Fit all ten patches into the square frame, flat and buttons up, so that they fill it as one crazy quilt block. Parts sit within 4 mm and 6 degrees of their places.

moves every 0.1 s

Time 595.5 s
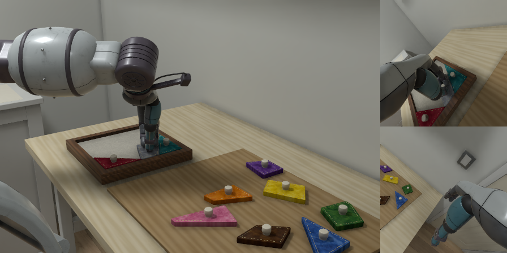C521 R575544360500600500573500569119t521487652i530630654m506630655e568551245 L473603501500600500513500401006t521455653i534433654m509426654e362548476

Lt500497499
Lt500499499m500502499
L500500499t500501500m500501500
Li500499500m500499500
hold
Lt500501500i500498500m500499500
Lt500502500i500498500m500499500
L500496500t500505500i500494500m500495500e500495500
L500489500t500509500i500488500m500491499e500492500
L506480496500502499500t500511500i500484500m500488499e503489500
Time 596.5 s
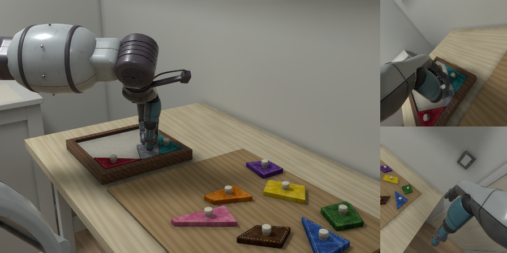C521 R575544360500600500573500569119t521487652i530630654m506630655e568552245 L474600501500600500513500401021t521462653i534423654m509418654e361546476

L515475489500507499500i500489501m500493500
L528478479500514500500m500499501
L541486472500520501500e524494502
Re501502502 L551493466500524500500m500502500e530495501
L555497463500527500500e533496500
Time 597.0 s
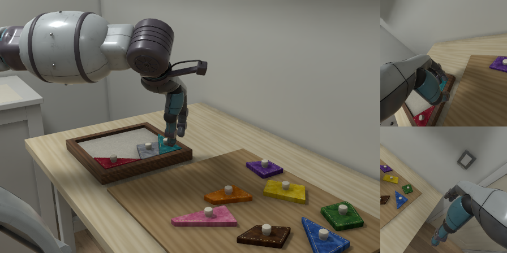C521 R575544360500600500573500569119t521487652i530630654m506630655e568553246 L489593490499600500487500401034t521469653i534415655m509415655e371542476

L556497460500528499500e534497499
L555501459500528499500e534502499
L556502459500527499500e536504498
L557501461499527499500e536504497
L557501461499528499500e538504495
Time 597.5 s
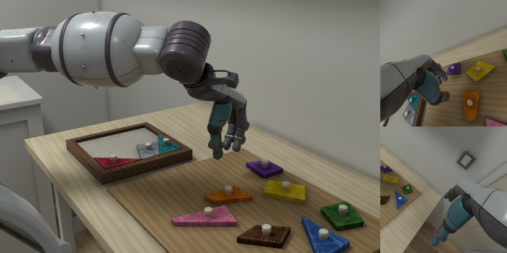C521 R575544360500600500573500569119t521487652i530630654m506630655e568553246 L520593468499600500439499421034t521469653i534415655m509415654e389542475

L557500462499528499500e540503493
L557499461500528498500e542503491
L556501459500527498500e542506490
L556502459499527499500e545507487
L557501459499527499500e545508485
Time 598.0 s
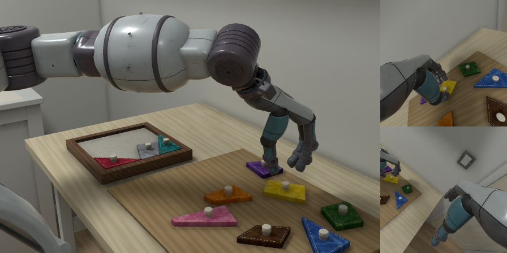C521 R575544360500600500573500569119t521487652i530630654m506630655e568553246 L545593449499600500411499454034t521469653i534415655m509415654e411543470

L555501462499527498500e545508483
L549504465500524498500e543511482
L540508472500520499500e536512483
L529513479500514499500e525513487
L518514489499509499500e515512492
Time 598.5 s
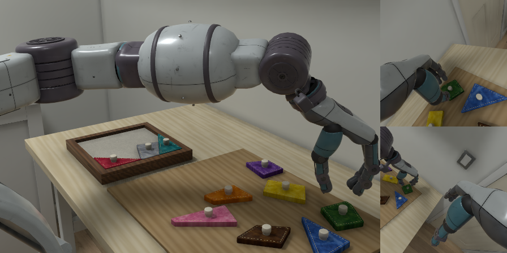C521 R575544359500600500573500569119t521487652i530630654m506630655e568552246 L569596432499600501400499492034t521469653i534415655m509415654e432548461

L508511496
L502506500
L499503500500500499500
hold
L500500500
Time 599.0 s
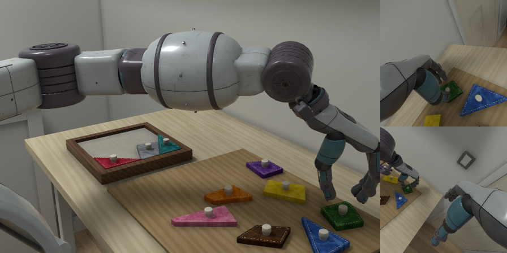C521 R575544359500600501573500569119t521487652i530630654m506630655e568552246 L570599431500600500400500494034t521469653i534415655m509415654e433550461

hold
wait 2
L500504500t500498501i500504500m500503500
L500508500t500497501i500506500m500505500
L501513500t500496500
L501515500t500495500i500506500m500505500
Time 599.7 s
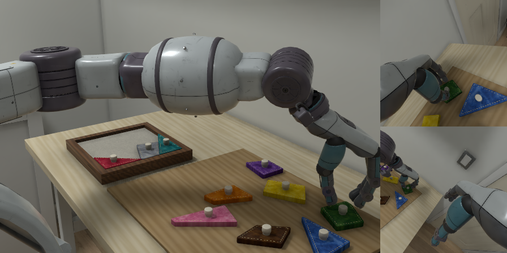C521 R575544360500600500573500569119t521487652i530630654m506630655e568552246 L570602432500600500400500494026t521466653i534420655m509420654e433552460

L500515500t500495500i500506500m500505500
L500511500t500496500i500506500m500505500
L500505500t500495500i500506500m500505500
Lt500495500i500506500m500505500
Lt500495500i500506500m500505500
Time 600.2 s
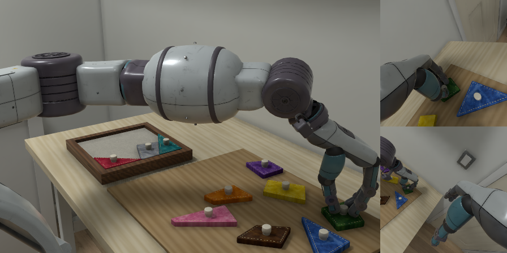C521 R575544360500600500573500569119t521487652i530630654m506630655e568552246 L570606431500600500400500494010t521459653i534429655m509427655e433555460

Lt500495500i500506500m500505500
Lt500499500i500502500m500501500
Lt500496499i499502499m500502499
hold
Lt500494498i499503499m500504498
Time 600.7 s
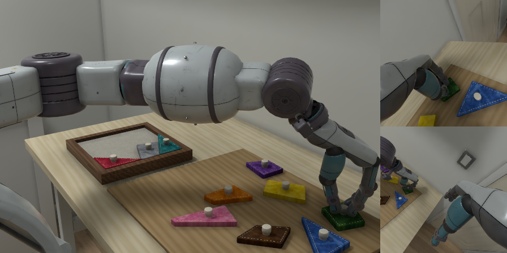C521 R575544360500600500573500569119t521487652i530630654m506630655e568552246 L570606431500600500400500494006t521457654i533433655m509429655e433555460

Lm500504499
hold
Lt500495499
L500496500
L500489500e501491500
L496479503e495486503
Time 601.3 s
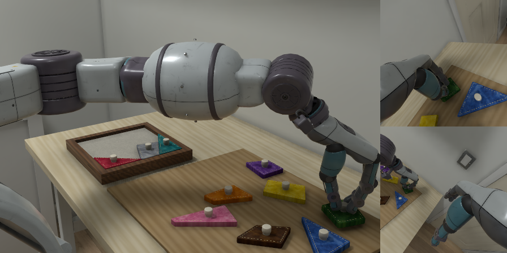C521 R575544360500600500573500569119t521487652i530630654m506630655e568552246 L570603431500600500400500494006t521457654i533433655m509429655e433553460

L489471509e490483506
L478470520e477486512
L466474532e466489517
L456483541e453495521
L450491544t500494498i500502499e448500521
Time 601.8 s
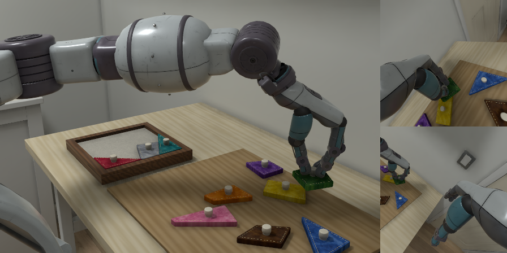C521 R575544360500600501573500569119t521487652i530630654m506630655e568552246 L555591445501600501400501494006t521457654i533433655m509429655e420547467

L448497545t500493498m499504498e445503519
L449500544e446504516
Re499498500 L449501544e447504513
L448501544i500501500e448505510
L448499545e449504507
